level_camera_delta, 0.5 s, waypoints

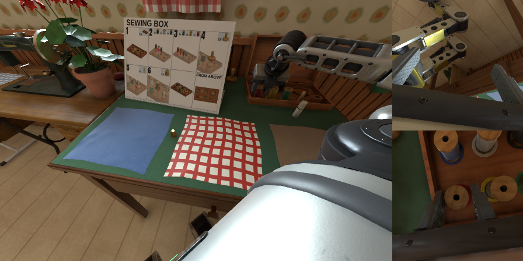R 272 281 516, 8 87 49, 99 0 -17, 40. L -360 211 -149, 35 93 14, -37 0 93, 110. Base. Head -35 46. Camera 1104, 0 72 69, 100 0 0

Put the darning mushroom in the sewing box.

R493450507502498500500 B500500500
